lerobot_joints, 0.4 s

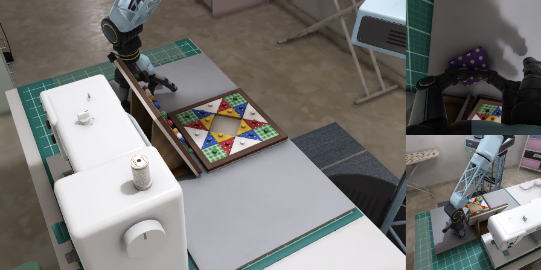R joints -47 79 -36 80 53 41 92, 733 288 36, -1 -8 -100, -18 -98 8, 6, tips 0 -18 158, 30 111 168, 0 11 160, -30 113 166. Torso joints 671. Camera 7 1019 863, 41 -60 -69, -84 -55 -2
{"j1.pos": -47.2, "j2.pos": 79.3, "j3.pos": -35.9, "j4.pos": 79.6, "j5.pos": 53.5, "j6.pos": 41.4, "j7.pos": 92.4, "grip.pos": 4, "thumb_x.pos": 0.0, "thumb_y.pos": -17.8, "thumb_z.pos": 157.9, "index_x.pos": 30.3, "index_y.pos": 110.6, "index_z.pos": 167.8, "middle_x.pos": 0.0, "middle_y.pos": 11.4, "middle_z.pos": 160.2, "ring_x.pos": -30.3, "ring_y.pos": 112.7, "ring_z.pos": 166.4, "t1.pos": 670.8}

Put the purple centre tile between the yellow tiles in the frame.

{"j1.pos": -47.4, "j2.pos": 78.6, "j3.pos": -36.1, "j4.pos": 80.1, "j5.pos": 53.2, "j6.pos": 41.7, "j7.pos": 92.4, "grip.pos": 0, "thumb_x.pos": 0.0, "thumb_y.pos": -15.1, "thumb_z.pos": 156.8, "index_x.pos": 30.3, "index_y.pos": 108.5, "index_z.pos": 169.2, "middle_x.pos": 0.0, "middle_y.pos": 8.4, "middle_z.pos": 158.3, "ring_x.pos": -30.3, "ring_y.pos": 107.9, "ring_z.pos": 169.3, "t1.pos": 670.9}
